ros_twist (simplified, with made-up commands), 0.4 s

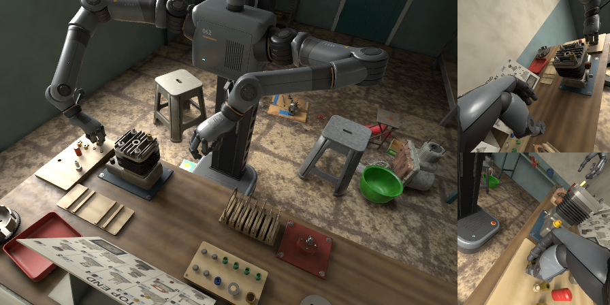R 493 -359 20, 0 0 -100, -1 100 0, 6, tips 16 34 124, 24 56 125, 6 57 125, -13 41 58. L 505 144 243, 0 0 -100, -83 56 0, 47, tips 17 -15 124, 26 -78 125, 6 -78 125, -13 -40 66. Base. Camera 1014 399 832, -65 -24 -72, -43 90 9

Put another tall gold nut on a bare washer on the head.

right_twist: {linear: {x: 0.000, y: 0.000, z: 0.028}, angular: {x: 0.00, y: 0.00, z: 0.00}}
right_gripper: {position: 0.000}
right_thumb: {thumb_x: 0.000, thumb_y: 0.002, thumb_z: 0.000}
right_index: {index_x: 0.000, index_y: 0.000, index_z: 0.000}
right_middle: {middle_x: 0.000, middle_y: -0.001, middle_z: -0.002}
right_ring: {ring_x: 0.000, ring_y: 0.005, ring_z: -0.004}
left_twist: {linear: {x: 0.000, y: 0.000, z: 0.000}, angular: {x: 0.00, y: 0.00, z: 0.00}}
left_gripper: {position: 0.047}
left_thumb: {thumb_x: 0.000, thumb_y: 0.000, thumb_z: 0.000}
left_index: {index_x: 0.000, index_y: 0.000, index_z: 0.000}
left_middle: {middle_x: 0.000, middle_y: 0.000, middle_z: 0.000}
left_ring: {ring_x: 0.000, ring_y: 0.000, ring_z: 0.000}
cmd_vel: {linear: {x: 0.000, y: 0.000}, angular: {z: 0.000}}
